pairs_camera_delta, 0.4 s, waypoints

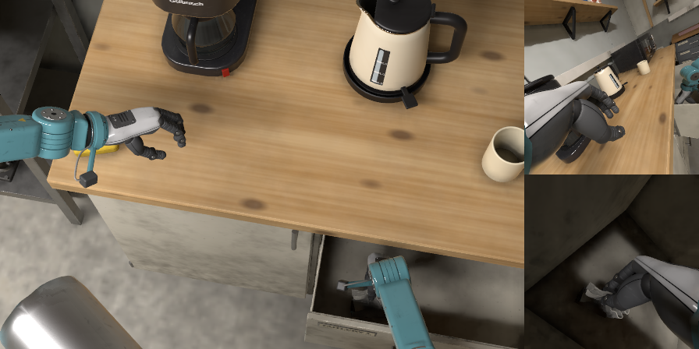R 235 249 1689, -4 69 72, 17 -71 68, 0, tips 14 37 125, 24 49 125, 6 50 125. L -167 -51 1414, 45 38 81, -76 64 13, 26, tips 15 -26 124, 24 -67 126, 7 -67 125. Camera 2344, -2 -38 -92

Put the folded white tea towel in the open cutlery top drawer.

R: position x=+6 y=-12 z=+39 rotation rx=+4.1 ry=+0.9 rz=-0.5 thumb thumb_x=+2 thumb_y=+18 thumb_z=-6 index index_x=-2 index_y=-8 index_z=-3 middle middle_x=-1 middle_y=-7 middle_z=-4 | L: position x=+0 y=+0 z=+0 grip=+1 thumb thumb_x=+0 thumb_y=+1 thumb_z=+1 index index_x=+0 index_y=-1 index_z=+0 middle middle_x=+0 middle_y=+0 middle_z=+0
